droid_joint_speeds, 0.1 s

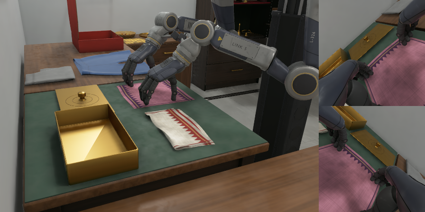R joints -36 -21 40 118 18 -63 -3, 384 -229 16, 4 5 -100, 100 7 4, 75, tips 16 -1 124, 21 89 125, 4 89 125, -12 89 121, -28 92 108. L joints -25 9 -23 99 -15 -72 34, 402 -66 16, 3 -6 -100, -96 28 -4, 76, tips 15 2 124, 21 -89 125, 4 -89 125, -13 -89 122, -28 -92 108. Torso joints 571. Base. Camera 804 659 359, -45 -80 -41, -88 48 1

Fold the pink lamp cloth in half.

[-0.04, 0.20, 0.11, -0.10, -0.02, -0.09, -0.11, 0.38, -0.008, 0.018, 0.002, 0.000, 0.000, 0.000, 0.000, 0.000, 0.000, 0.000, 0.000, 0.000, 0.000, 0.000, 0.000, 0.02, 0.09, 0.02, -0.09, 0.05, 0.02, -0.03, 0.37, 0.000, 0.000, 0.000, 0.000, 0.000, 0.000, 0.000, 0.000, 0.000, 0.000, 0.000, 0.000, 0.000, 0.000, 0.000, 0.000, 0.000, 0.000, 0.00]
